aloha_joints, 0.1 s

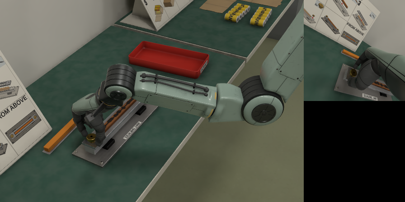R joints -47 19 89 -24 -80 41, 541 403 921, 0 1 -100, 100 9 0, 23, tips 19 27 148, 20 86 150, 8 52 89, -13 49 80. Torso joints 740. Camera -263 871 1737, 60 -52 -61, -68 -74 -4
[-0.828, 0.331, 1.551, -0.419, -1.389, 0.713, 0.20, 0.019, 0.027, 0.148, 0.020, 0.086, 0.150, 0.008, 0.052, 0.089, -0.013, 0.049, 0.080, 0.740]

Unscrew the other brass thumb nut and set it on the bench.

[-0.873, 0.385, 1.470, -0.541, -1.501, 0.978, 0.20, 0.019, 0.027, 0.148, 0.020, 0.085, 0.150, 0.008, 0.052, 0.090, -0.014, 0.049, 0.079, 0.740]
